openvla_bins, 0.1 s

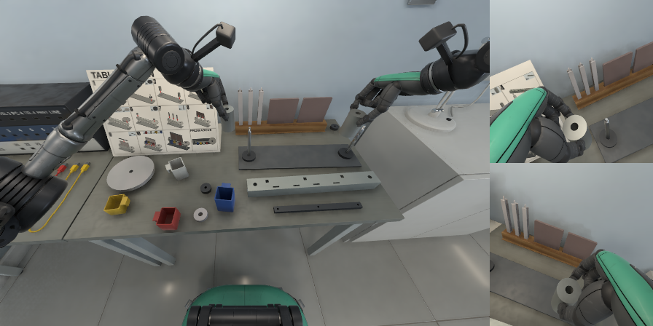R 297 -126 432, -34 61 72, 0 -76 64, 20, tips 15 22 124, 16 69 125, 6 45 63, -10 43 56, -22 42 51. L -54 -146 456, 34 60 73, 3 77 -64, 20, tips 15 -22 124, 16 -69 125, 6 -45 63, -10 -43 56, -22 -42 51. Base. Head 0 38. Camera 481, 0 -64 -76

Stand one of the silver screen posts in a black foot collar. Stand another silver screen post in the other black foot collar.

138 123 133 128 131 129 14 128 128 128 128 128 128 128 128 128 128 128 128 128 128 128 135 126 130 127 125 125 12 128 128 128 128 128 128 128 128 128 128 128 128 128 128 128 128 128 128 128 128
